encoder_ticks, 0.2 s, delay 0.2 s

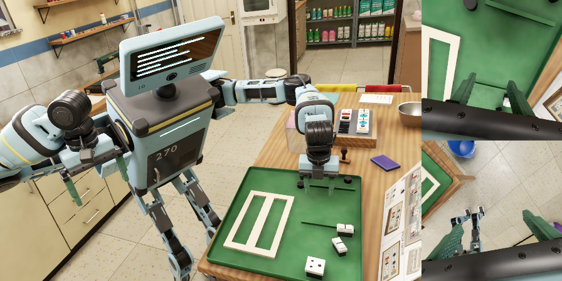R joints 164 68 -96 111 -60 115 -130, 380 -359 336, 0 0 -100, 0 -100 0, 110. L joints 125 32 -96 80 94 -87 -11, 601 197 94, 1 1 -100, 85 52 1, 58. Torso joints 365. Base. Camera 1068 -480 757, -73 49 -48, 62 77 -16
3913,2818,953,3316,1363,3361,565,110,3467,2409,951,2953,3118,1062,1919,58,365,0,0,2048

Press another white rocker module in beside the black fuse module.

3913,2819,953,3316,1363,3360,565,110,3446,2344,949,2890,3109,1082,1928,58,366,0,0,2048
